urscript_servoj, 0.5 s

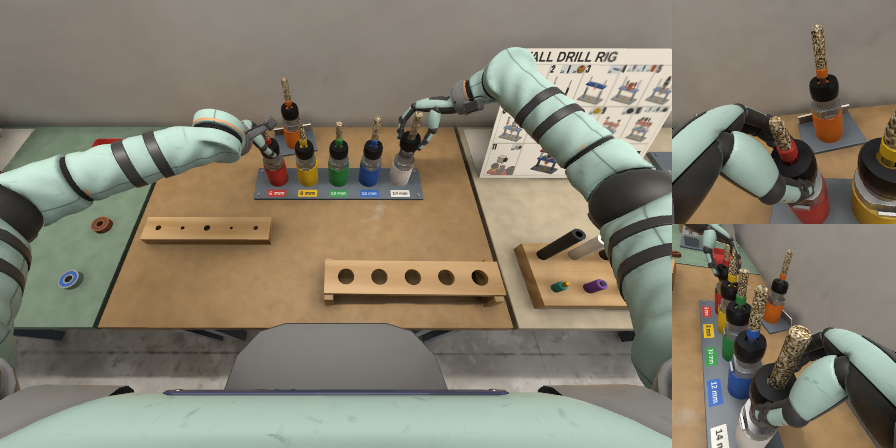R joints 59 44 -42 64 124 -79 2, 576 -170 950, -32 32 -89, 71 70 0, 38, tips 13 11 105, 20 61 106, 6 61 105. L joints 58 53 -62 103 50 -75 131, 575 160 929, 23 -41 -88, -87 -49 0, 39, tips 13 -11 104, 20 -62 105, 5 -63 105. Torso joints 285. Base. Head 0 56. Camera 107 0 1395, 48 0 -87, 0 -100 0
servoj([1.0258, 0.7717, -0.7318, 1.1118, 2.1713, -1.3763, 0.0326]) # right
rq_move(135) # right
set_thumb([0.013, 0.011, 0.105]) # right
set_index([0.020, 0.061, 0.106]) # right
set_middle([0.006, 0.061, 0.105]) # right
servoj([1.0042, 0.9235, -1.0854, 1.7968, 0.8692, -1.3031, 2.2924]) # left
rq_move(131) # left
set_thumb([0.013, -0.011, 0.104]) # left
set_index([0.020, -0.062, 0.105]) # left
set_middle([0.005, -0.063, 0.105]) # left
set_torso([0.285])
set_base([0.000, 0.000, 0.0000])
set_head([-0.0005, 0.9790])

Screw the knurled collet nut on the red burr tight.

servoj([1.0044, 0.7416, -0.7290, 1.0709, 2.1524, -1.3575, -0.0170]) # right
rq_move(181) # right
set_thumb([0.014, 0.028, 0.102]) # right
set_index([0.019, 0.052, 0.104]) # right
set_middle([0.005, 0.053, 0.103]) # right
servoj([1.0041, 0.9240, -1.0851, 1.7985, 0.8694, -1.3038, 2.2930]) # left
rq_move(179) # left
set_thumb([0.014, -0.021, 0.103]) # left
set_index([0.019, -0.056, 0.104]) # left
set_middle([0.005, -0.058, 0.104]) # left
set_base([0.000, 0.000, 0.0001])
